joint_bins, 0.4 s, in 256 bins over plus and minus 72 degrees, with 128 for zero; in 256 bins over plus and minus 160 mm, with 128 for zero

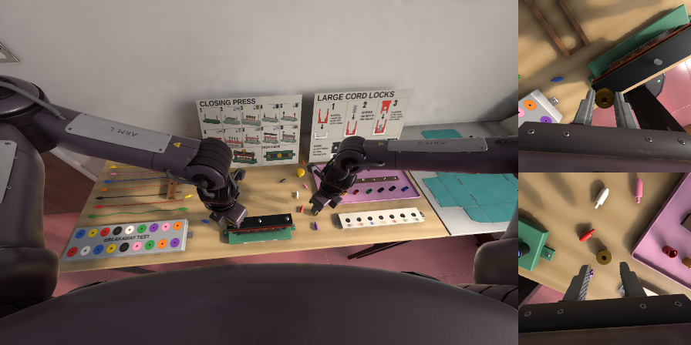R joints 94 52 -124 115 -61 -10 -69, 383 -230 70, -1 0 -100, 61 -79 0, 44. L joints 97 28 -112 128 -72 -6 154, 315 82 144, 0 0 -100, -55 -84 0, 27. Torso joints 792. Base. Head -2 56. Camera 127 -3 690, 55 -2 -83, -3 -100 0

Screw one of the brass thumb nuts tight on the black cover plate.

128 128 128 128 128 128 128 101 128 128 128 128 128 128 128 0 128 128 128 128 128 128
